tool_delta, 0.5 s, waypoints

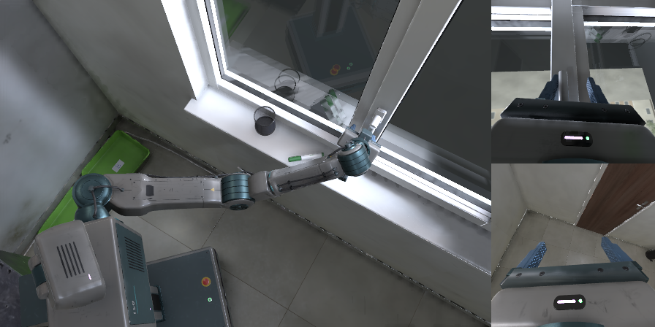R -5 994 -388, 64 66 -40, -26 -30 -92, 110. L 280 1210 513, 29 70 65, -85 -12 51, 55. Camera 1546, -6 94 33, 100 6 0

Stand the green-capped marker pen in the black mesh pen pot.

R500500502500500500500 L514491460501500501500
